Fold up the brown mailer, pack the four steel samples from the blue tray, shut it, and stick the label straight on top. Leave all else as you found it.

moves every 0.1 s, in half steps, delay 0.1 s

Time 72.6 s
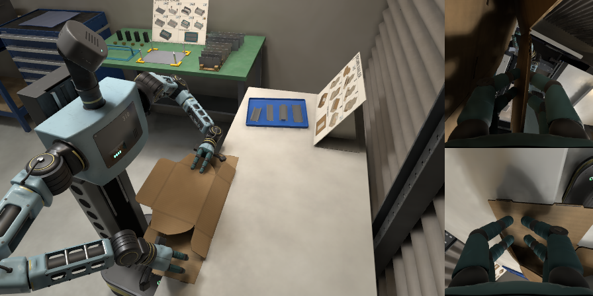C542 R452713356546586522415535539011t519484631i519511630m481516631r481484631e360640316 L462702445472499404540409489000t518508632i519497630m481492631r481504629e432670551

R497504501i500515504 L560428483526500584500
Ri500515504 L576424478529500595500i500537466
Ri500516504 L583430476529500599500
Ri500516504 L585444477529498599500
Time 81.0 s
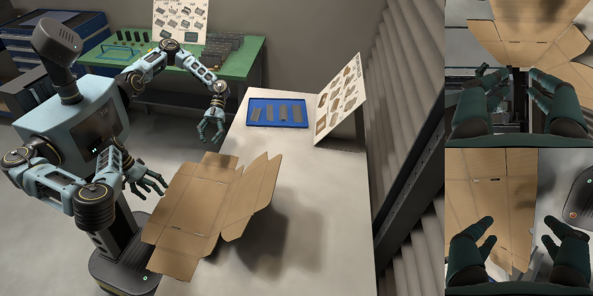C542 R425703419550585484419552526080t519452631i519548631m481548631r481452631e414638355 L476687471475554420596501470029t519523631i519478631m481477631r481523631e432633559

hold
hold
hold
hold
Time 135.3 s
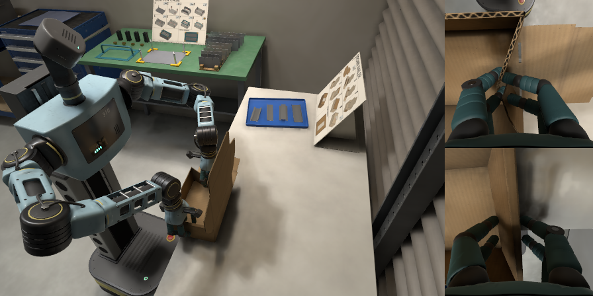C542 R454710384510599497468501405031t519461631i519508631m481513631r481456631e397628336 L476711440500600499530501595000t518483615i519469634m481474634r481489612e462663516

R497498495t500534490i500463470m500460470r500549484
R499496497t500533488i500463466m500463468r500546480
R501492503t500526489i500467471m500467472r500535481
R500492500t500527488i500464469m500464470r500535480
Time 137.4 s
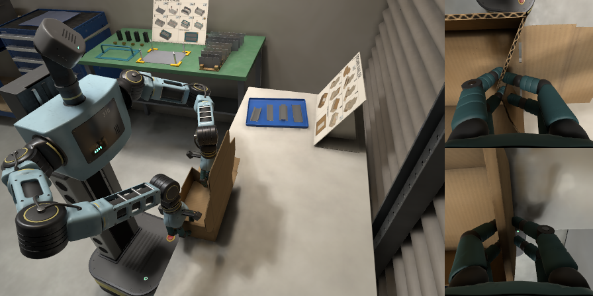C542 R453710381510599497468500405004t519475630i519495629m481497629r481476630e396628335 L476711440500600499530501595000t518483616i519469634m481474634r481489612e462663516

R501504503t500505499i500498499m500497498r500501499
R501506503t500504499i500498499m500497499r500500499
R501508503t500503499i500499499m500498499r500499500
R500510500
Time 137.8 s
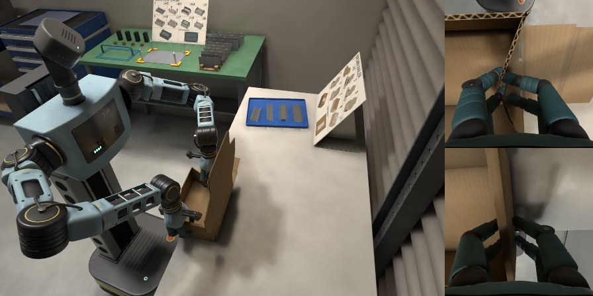C542 R454711381510599497469500405006t519475630i519497630m481498629r481475629e396628335 L476711440500600499530501595000t518483616i519469634m481474634r481489612e462663516

R500512500r500499501
R500512500t500502500r500499501
R499512502
R499512502r500499500
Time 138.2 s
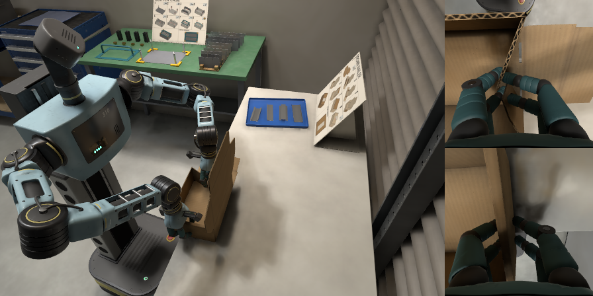C542 R454712381510599497468500405006t519475630i519497629m481499629r481474630e396629335 L476711440500600499530501595000t518483615i519469634m481474634r481489612e462663516

R499512502i500499500m500498499
R499512502
hold
hold
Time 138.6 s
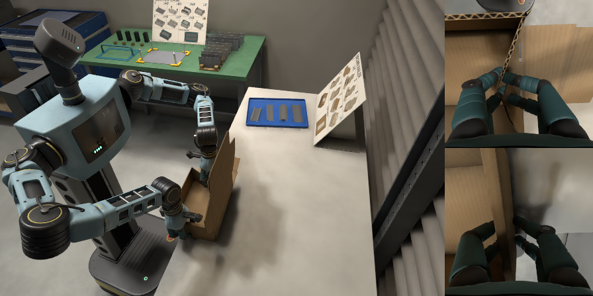C542 R454713381510599497468500405006t519475630i519497630m481499629r481474630e396629335 L476711440500600499530501595000t518483615i519469634m481474634r481489612e462663516

hold
Rt500501500m500498499
R499502504i500499500m500499500
R500502506t500499500i500501500m500501500r500499500
R499500508t500497500i500503500m500503500r500496500
R499500508t500495500i500505500m500505500r500494500
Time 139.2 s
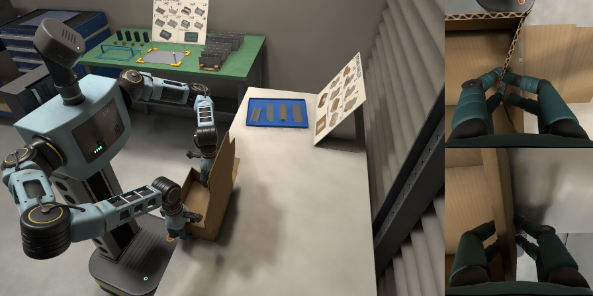C542 R454713382510599497468500405010t519473630i519499631m481501630r481473630e397629335 L476711440500600499530501595000t518483615i519469634m481474634r481489612e462663516

R499500508t500490501i500523500m500523500r500493501
R500500506t500489500i500534498m500531499r500497500
R501498504t500491501i500528499m500526500r500502501
R501498504t500498500i500513499m500511500
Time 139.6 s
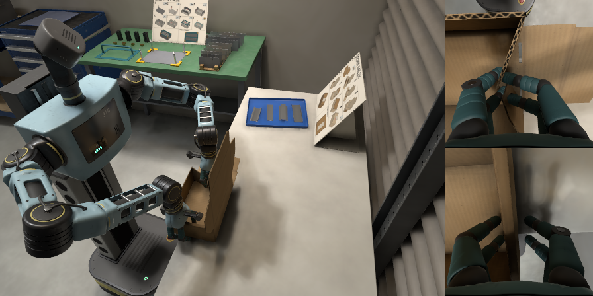C542 R454713383510599497468500405049t519462631i519527630m481527630r481467631e397629336 L476711441500600499530501595000t518483615i519469634m481474634r481489612e462663516

R501498504t500505501i500502501m500501501r500505501
Rt500510500i500498501
Rt500509500r500504500
hold
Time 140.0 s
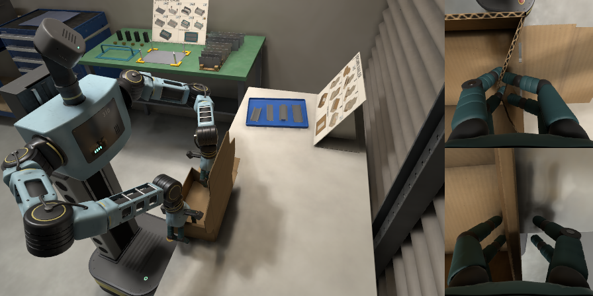C542 R454713384510599497468500405044t519469631i519529631m481528631r481470632e398629336 L476711441500600499530501595000t518483615i519469634m481474634r481489612e462663516

Ri500497500m500497500r500505499
Rt500507498i500488498m500488497r500513497
Rt500512497i500481495m500481495r500519495
Rt500507498i500488497m500488497r500513497
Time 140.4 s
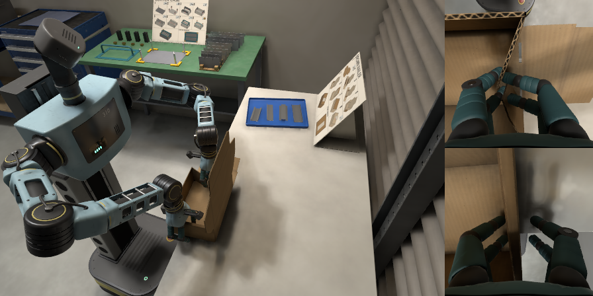C542 R454713384510599497468500405033t519474630i519523630m481522630r481476631e398629336 L476711441500600499530501595000t518483615i519469634m481474634r481489612e462663516

Rt500505500m500493499r500509498
Ri500500501m500499501r500504500
Rt500501501i500502502m500502502r500502500
hold
R500498500499500497500r500501500
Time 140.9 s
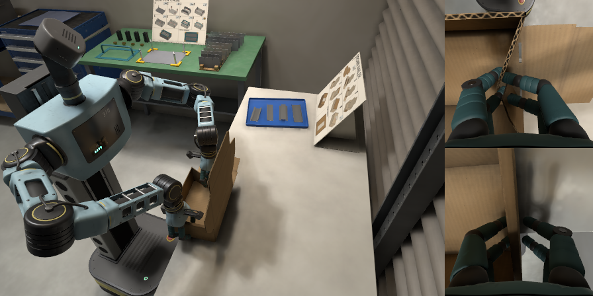C542 R454713384510599497468500405018t519480630i519515629m481514629r481483630e398629336 L476711441500600499530501595000t518483615i519469634m481474634r481489612e462663516

R504498499499500491500i500502501m500503501r500500501
R511496497496498486500t500499501i500504501m500505501r500498501
R514494496495498482500i500505501m500506501r500497501
R516494497493498481500t500499501
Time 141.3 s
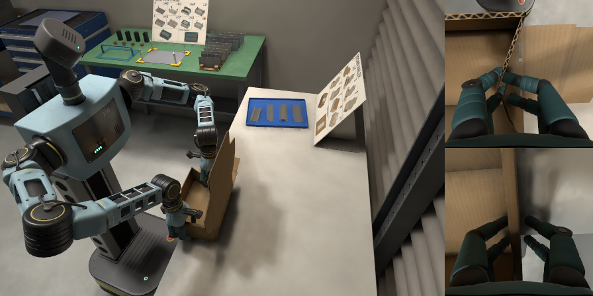C542 R456712383516599495469500405023t519479631i519518630m481518630r481480631e397629336 L476711441500600499530501595000t518483615i519469634m481474634r481489612e462663516

R516494497494498479500r500498500e499490502
R516496497494498479500
R516496497494498479500
R516494497494498479500
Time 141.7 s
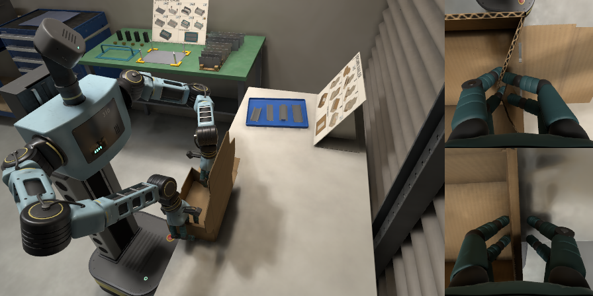C542 R459711383527596492470501405026t519478631i519520631m481521631r481478631e397627336 L476711441500600499530501595000t518483615i519469634m481474634r481489612e462664516

R516494497494498479500
R516494497494496479500
R516494497494496479500
R515494498494496479500r500502500
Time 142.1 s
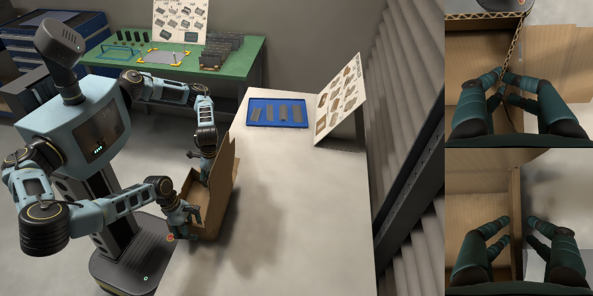C542 R461710382537592489471501404026t519478631i519521631m481521631r481477631e396627335 L476711441500600499530501595000t518483615i519469634m481474634r481489612e462664516

R515496498494498479500
R516496497494498479500
R516496497494498479500r500503499
R516496497494498479500
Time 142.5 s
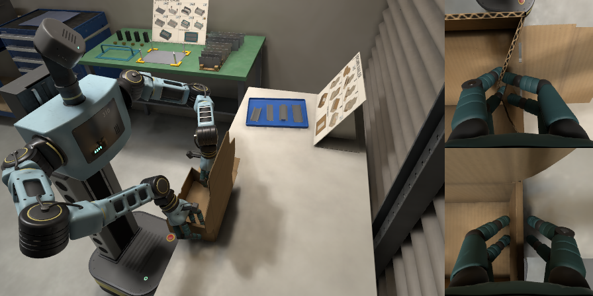C542 R464709382548587487473500404026t519479631i519521631m481521631r481478631e396628335 L476711441500600499530501595000t518483615i519469634m481474634r481489612e462664516

R516496497494498479500
R516496497494498479500
R516496497496498480500r500502500
R513496498495498482500
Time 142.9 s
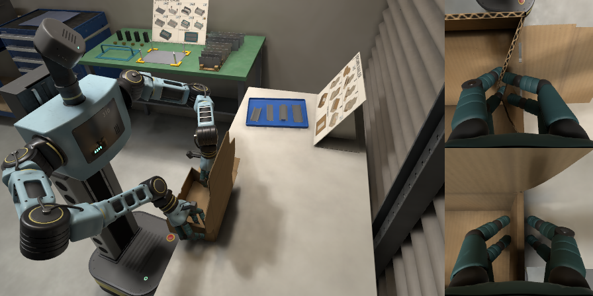C542 R468709381559580485474500403026t519479631i519521631m481521631r481479631e396630335 L476711441500600499530501595000t518483615i519469634m481474634r481489612e462664516

hold
hold
hold
hold
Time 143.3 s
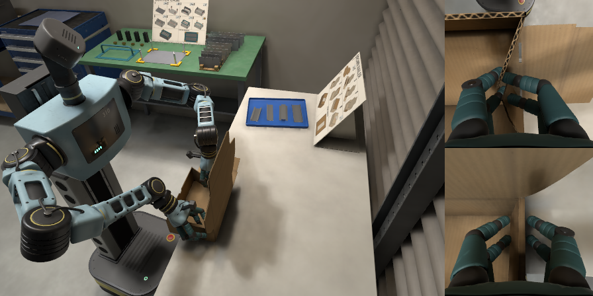C542 R469708381563576484475500403026t519479631i519521631m481521631r481479631e396631334 L476711441500600499530501595000t518483615i519469634m481474634r481489612e462664516

R499498497t500504500i500498501m500497501
Rt500506500i500496501m500496501r500501500
Rt500506500i500496500m500496500r500501500
R499498497t500506500i500494500m500494500r500501500
R499498496t500506500i500494500m500494500r500501500
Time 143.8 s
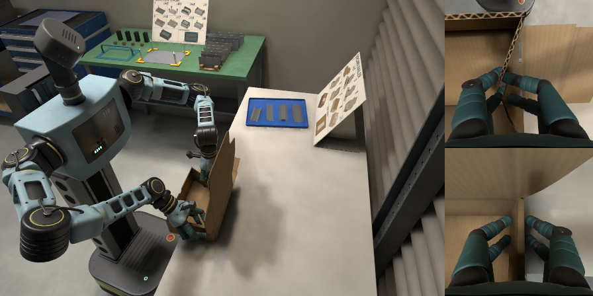C542 R469708381563576484475500403018t519484631i519518631m481518631r481479631e395631334 L476711441500600499530501595000t518483615i519469634m481474634r481489612e462664516

Rt500501500
R499498496i500494500m500494500e501492503
R499496496i500499500m500494500
Rt500504498i500498499m500498499r500502499
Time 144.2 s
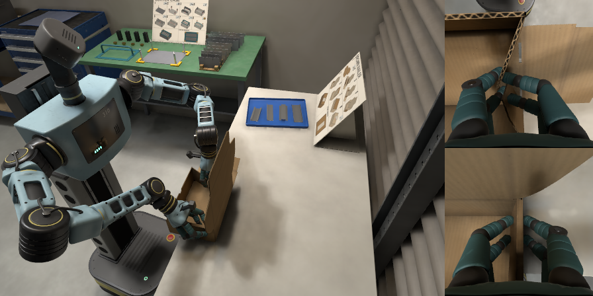C542 R469708381563576484475500403012t519485632i519513632m481512632r481479632e395630334 L476711441500600499530501595000t518483615i519469634m481474634r481489612e462664516

R499496497t500517493i500481490m500482490r500522492
R499498497t500528485i500465476m500466476r500538479
R499496497t500533478i500458464m500458463r500544468
R499494497t500531479i500460466m500461466r500537472
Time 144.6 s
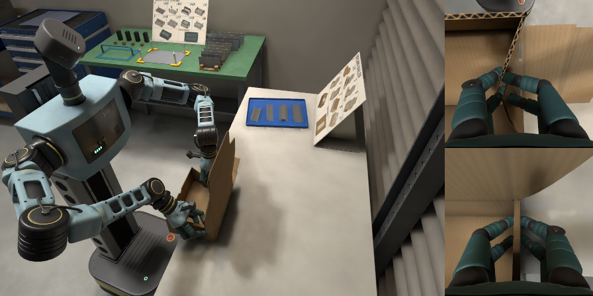C542 R469708380562576484475500403003t519489630i519508629m481507630r481488629e395629334 L476711440500600499530501595000t518483615i519469634m481474634r481489612e462664516

Rt500530480i500461467
Rr500536473
hold
hold
Rt500525485i500466475m500466475r500531480
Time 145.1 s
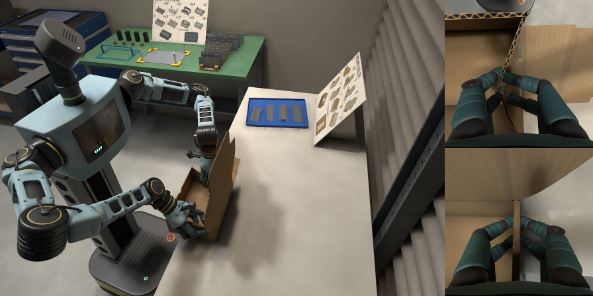C542 R469707380562576484475500403002t518489630i519507629m481507629r481488629e395629334 L476711441500600499530501595000t518483615i519469634m481474634r481489612e462664516

R499498497t500520489i500473482m500473482r500524486
R499500497t500516493i500479488m500479488r500517491
Rt500513494i500483491m500483490r500514493
R499500497t500512495i500485493m500485493r500511495
R500500500t500510496i500488494m500488494r500510496
R500502500i500489495m500489495r500508496
R500504500t500509497i500490496m500490496r500507497
R500508500t500508497i500491496m500491496
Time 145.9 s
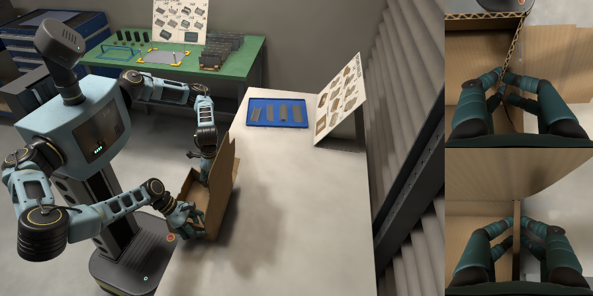C542 R468708380563576484475500403004t518488631i519508630m481508630r481487629e395630334 L476711440500600499530501595000t518483615i519469634m481474634r481489612e462664516

R500510500r500506498
R500512500i500492496m500492496
R500514500
R500516500t500507498i500492497m500492497r500505498
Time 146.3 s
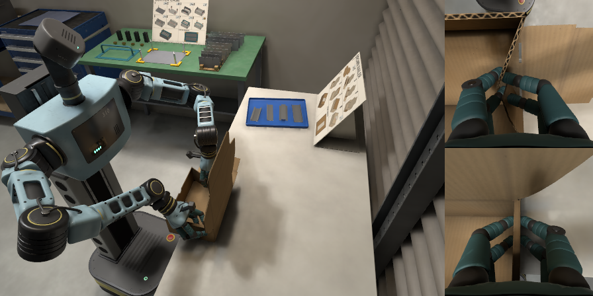C542 R468708380563576484475500403004t519488630i519508630m481508630r481487629e395630334 L476711440500600499530501595000t518483615i519469634m481474634r481489612e462664516

R500518500
R500520500
R501522498
R501520498
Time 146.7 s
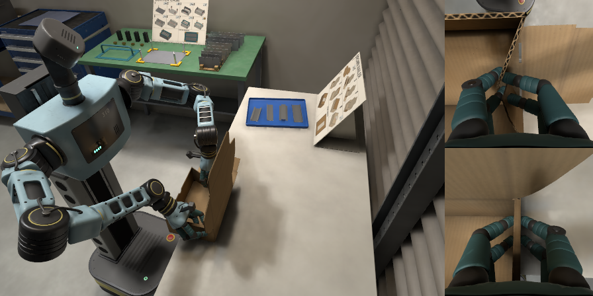C542 R469709380563576484475500403004t519488631i519509630m481508630r481487628e395631334 L476711440500600499530501595000t518483615i519469634m481474634r481489612e462664516

hold
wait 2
Rt500505498i500494498m500494498r500503499
Rt500502499i500498499m500498499r500501499
Rt500499500i500501500m500501500r500499500
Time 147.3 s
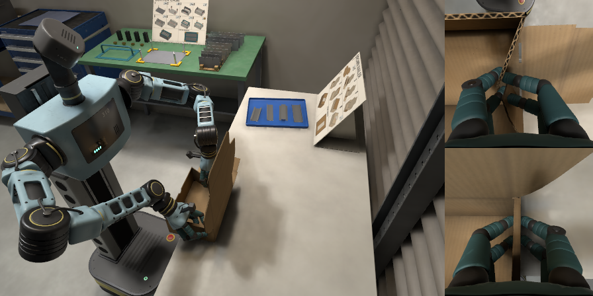C542 R469709380563576484475500403004t519488631i519509630m481508630r481487628e395631334 L476711441500600499530501595000t518483615i519469634m481474634r481489612e462664516

Rt500497500i500503500m500503500r500497500
Rt500495500i500505500m500505500r500495500
Rt500484500i500519501m500519501r500482502
R497500501t499483500i500516501m500517501r500479502
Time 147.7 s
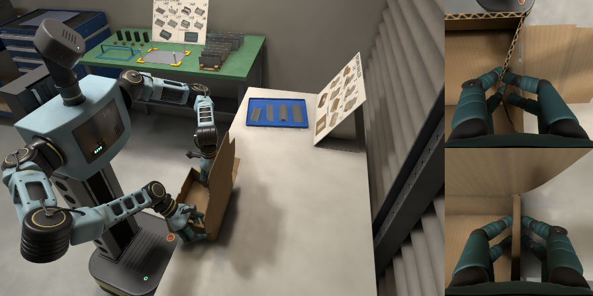C542 R469711380563576484475500403011t519485631i519511630m481511630r481484629e396632334 L476711440500600499530501595000t518483615i519469634m481474634r481489612e462664516

Rt499490500r500479502
Rt500498500i500505500r500485500
Rr500491500
hold
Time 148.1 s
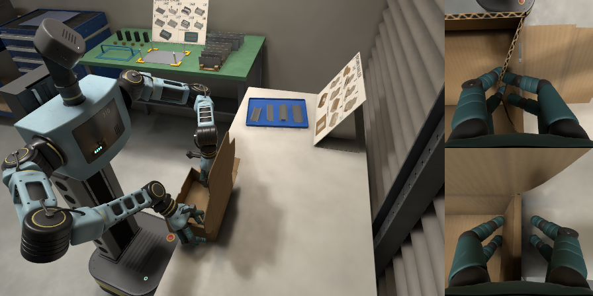C542 R468711380563576484475500403040t519471631i519527631m481527631r481460631e396632334 L476711440500600499530501595000t518483615i519469634m481474634r481489612e462664516

Ri500501500r500510501
Rr500512501
Rr500512500
Rt500506499i500490498m500489498
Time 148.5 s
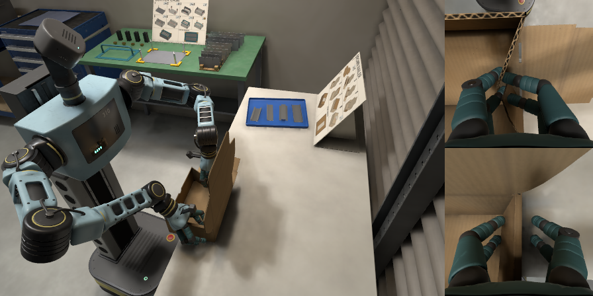C542 R468711380563576484475500403040t519471631i519528631m481528631r481464632e396632334 L476711440500600499530501595000t518483615i519469634m481474634r481489612e462664516

R500498500t500513497i500479494m500479494r500516497
Rt500499500i500501500m500502500r500506499
R500490500r500504500
R499484502t500492502
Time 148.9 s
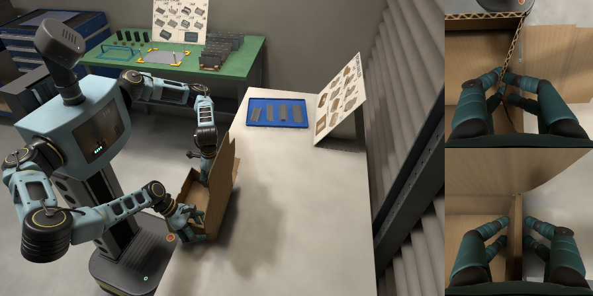C542 R469711380563576484475500403021t519479630i519516628m481515628r481473631e396632334 L476711440500600499530501595000t518483615i519469634m481474634r481489612e462664516

R501480503
R501480504t500499500
R499486502
Rt500501500
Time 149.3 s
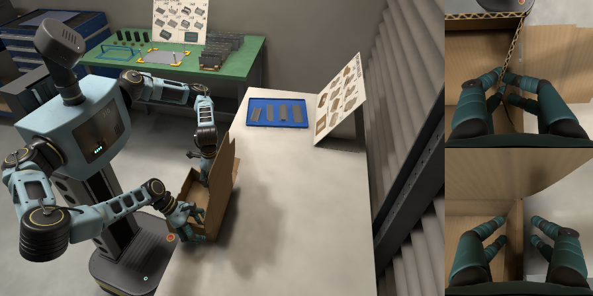C542 R469708381563576484475500403040t519471631i519527631m481528631r481471631e395630334 L476711440500600499530501595000t518483615i519469634m481474634r481489612e462664516

Rr500502500
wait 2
Rr500503499 L499510504
L499506504
L499504504
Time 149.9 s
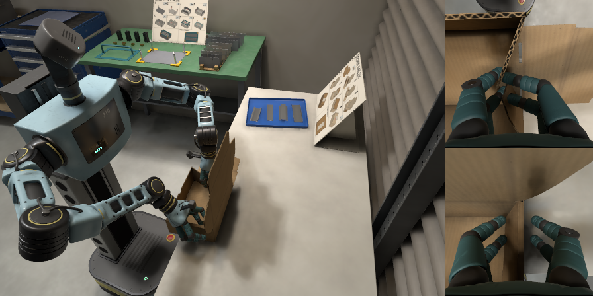C542 R469707381563576484475500403039t519472631i519527631m481528631r481471631e395630334 L476711440500600499530501595000t518483615i519469634m481474634r481489612e462664516

L499502502
L497502501
L497502501
hold
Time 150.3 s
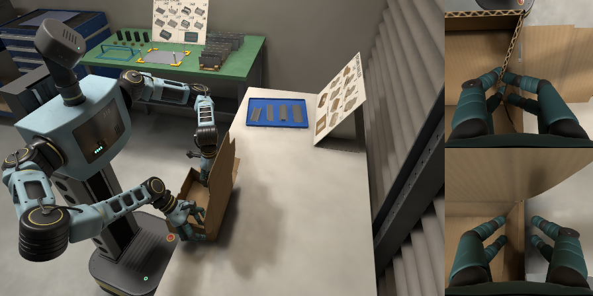C542 R469707381563576484475500403039t519472631i519527631m481528631r481472631e395630334 L476711441499600500530500595000t518483615i519469634m481474634r481489613e462663516

hold
hold
hold
L500502500
L500498500
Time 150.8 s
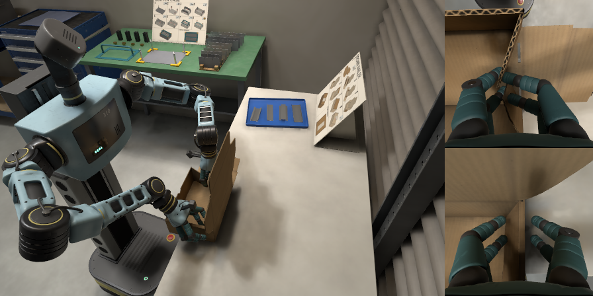C542 R469707381563576484475500403039t519472631i519527631m481528631r481472631e395630334 L476711441499600500530500595000t518483615i519469634m481474634r481489613e462663516

Rr500502500
hold
hold
Rt500506499i500496500m500495500r500501500
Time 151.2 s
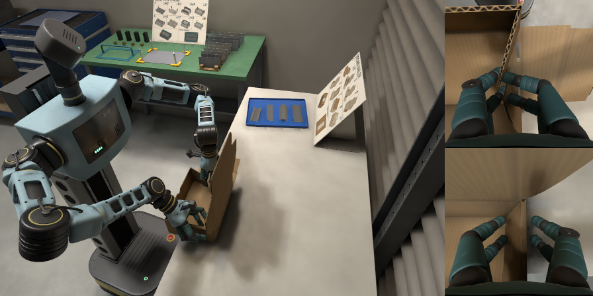C542 R469707381563576484475500403039t519472631i519527631m481528631r481473631e395630334 L476710441499600500530500595000t519483615i519469634m481475634r481489613e462663515

Rr500499500
R496500499t500505500i500496500
Rt500504500i500496500m500496500
R497500497t500504500i500496500m500496500
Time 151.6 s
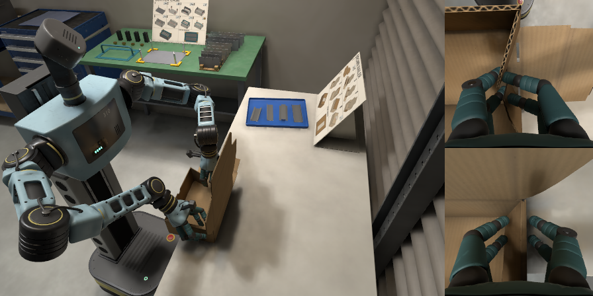C542 R469707381563576484475500403028t519478631i519523631m481523631r481472631e395630334 L476710441499600500531500595000t519483615i519469634m481475634r481489613e462663515

R497500497t500505500i500496500m500496500
R497500497500502500500t500504500i500496500m500496500
Rt500504500i500496500m500496500r500500501
R496500499t499500500i500496500m500496500
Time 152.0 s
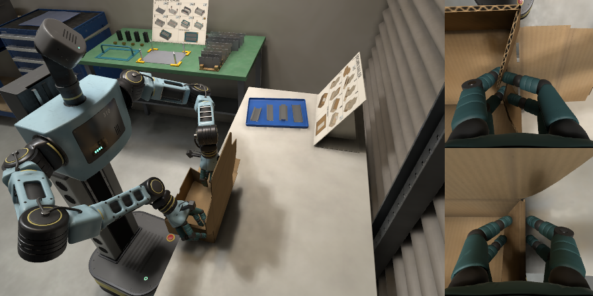C542 R468707380562576484474500403019t519483631i519518631m481519631r481471631e395630334 L476710441499600500531500595000t519483615i519469634m481475634r481489613e462663515

R497500497t500499500i500496500m500496500
Ri500496500m500496500r500500499
R497500495i500496500m500496500
R497500495i500496500m500501500
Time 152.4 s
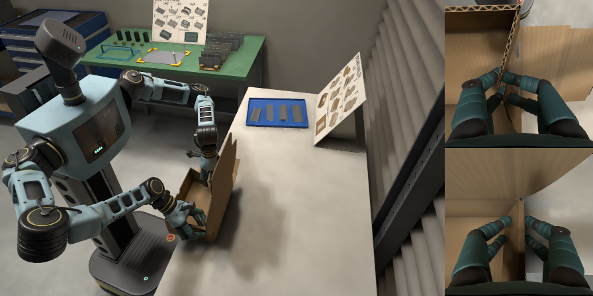C542 R468707380562576483474500403017t519481631i519515631m481514631r481469631e394630334 L476710441499600500531500595000t519483615i519469634m481475634r481489613e462663515

R497498495t500511496i500486494m500486494r500518495
R495498494t500522490i500473484m500472484r500535487
Rt500530483i500462472m500462472r500545477
R497496497t500526484m500467474r500534479
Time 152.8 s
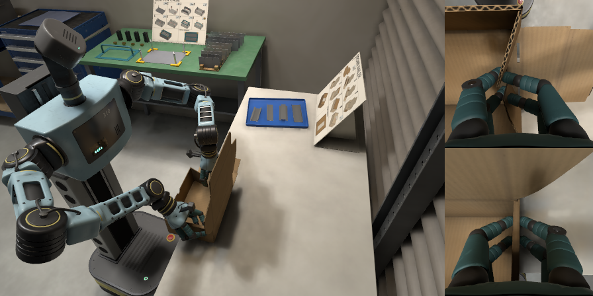C542 R468707379562577483474500403003t519487629i519507628m481506628r481486627e394630333 L476710441499600500531500595000t519483615i519469634m481475634r481489613e462663515

Rt500526484i500467473m500467473
R499496497
R497496497
Rr500531480
hold
